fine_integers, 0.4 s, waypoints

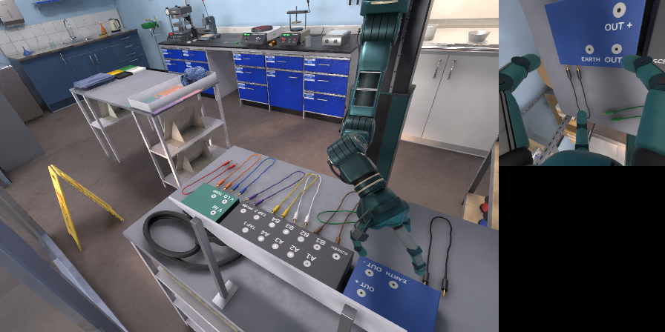R 616 232 978, 0 41 -91, -61 -72 -32, 119, tips 0 -69 153, 58 33 153, -59 34 153. Base. Camera 1043 224 1503, -59 -54 -60, -59 79 -12
61580,23204,97836,-25920,8890,1857,11862,0,-6863,15263,5756,3323,15250,-5866,3387,15268,0,0,0

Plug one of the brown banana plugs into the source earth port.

59689,20785,96699,-27710,6053,-170,8872,0,-5800,15262,4130,2362,15244,-4273,2445,15262,-6,0,1
